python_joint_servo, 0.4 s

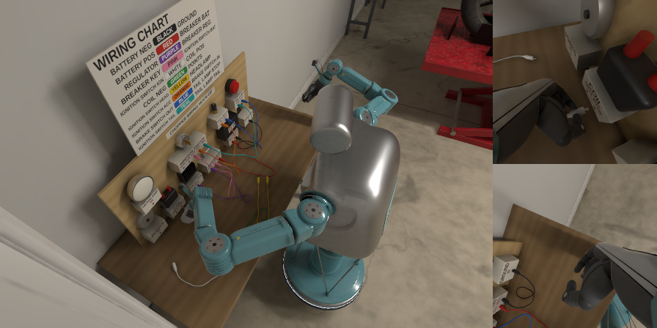R joints 146 116 -116 113 -81 86 -71, 392 -457 967, 44 80 -41, 9 -49 -87, 10, tips 17 29 107, 18 65 108, 7 43 74. L joints 104 55 -109 103 -118 65 -15, 597 300 852, 51 -46 -73, 1 -84 54, 2, tips 18 -34 106, 19 -57 108, 7 -45 65. Torso joints 227. Base. Camera 15 678 1927, 35 -52 -78, -87 -49 -6
right.servo_j([2.557, 2.025, -2.026, 1.966, -1.416, 1.504, -1.235])
right.gripper.move(0.010)
right.move_thumb(0.017, 0.029, 0.107)
right.move_index(0.018, 0.065, 0.108)
right.move_middle(0.007, 0.043, 0.074)
left.servo_j([1.815, 0.968, -1.897, 1.796, -2.062, 1.142, -0.261])
left.gripper.move(0.002)
left.move_thumb(0.018, -0.034, 0.106)
left.move_index(0.019, -0.057, 0.108)
left.move_middle(0.007, -0.045, 0.065)
torso.move(0.227)
base.move(0.000, 0.000, 0.000)

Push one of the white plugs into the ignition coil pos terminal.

right.move_thumb(0.018, 0.029, 0.106)
right.move_index(0.017, 0.065, 0.108)
left.servo_j([1.815, 0.913, -1.885, 1.735, -2.010, 1.186, -0.245])
left.gripper.move(0.000)
left.move_thumb(0.019, -0.039, 0.104)
left.move_index(0.020, -0.052, 0.106)
left.move_middle(0.007, -0.045, 0.063)
